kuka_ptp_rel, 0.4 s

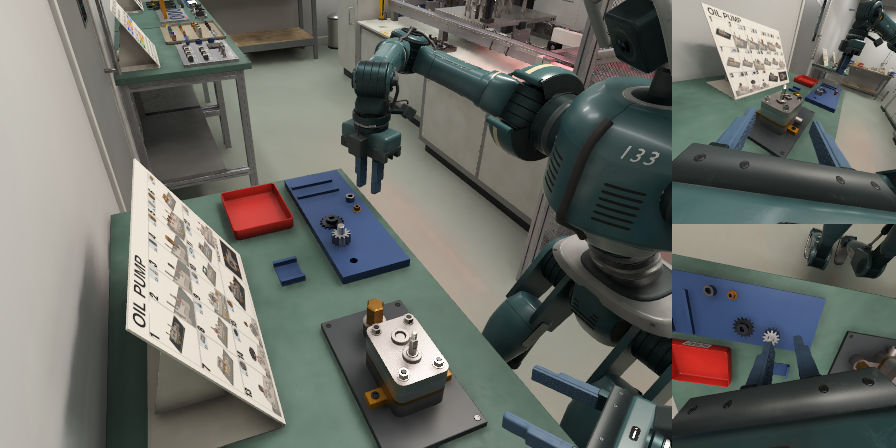R joints 118 66 -104 120 -75 95 31, 375 -276 168, 1 -1 -100, -39 92 -2, 28. L joints 61 92 -86 123 8 32 -120, 395 219 138, 45 -88 -13, -89 -45 -1, 75. Torso joints 369. Base. Camera 725 447 631, -29 -76 -57, -93 37 -2

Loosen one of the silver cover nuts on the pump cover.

R: PTP_REL {A1 0.34, A2 -21.14, A3 0.18, A4 -6.09, A5 4.96, A6 -6.80, A7 36.86}
R: GRIP(24.7)
L: PTP_REL {A1 0.02, A2 -0.04, A3 0.01, A4 0.00, A5 -0.03, A6 -0.05, A7 0.05}
